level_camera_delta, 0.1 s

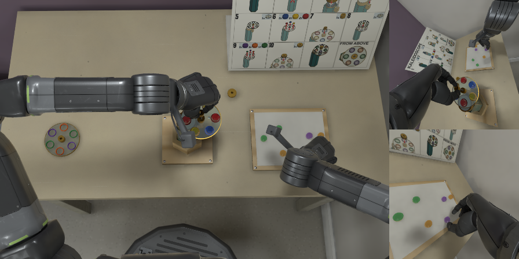R 306 1046 261, 1 100 0, 81 0 59, 14, tips 15 27 124, 15 67 126, 6 44 74, -10 40 66, -21 39 59. L 19 860 319, -1 100 0, -85 -1 -52, 2, tips 16 -35 123, 16 -58 125, 7 -45 63, -10 -43 56, -22 -42 50. Base. Camera 1091, 1 95 31, 100 -1 0

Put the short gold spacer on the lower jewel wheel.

R500500500500500500499t500500500i500500500m500499500r500499500l500500500 L500502500500500500498t502488497i502511496m500500500r500500500l501500500 B500500500
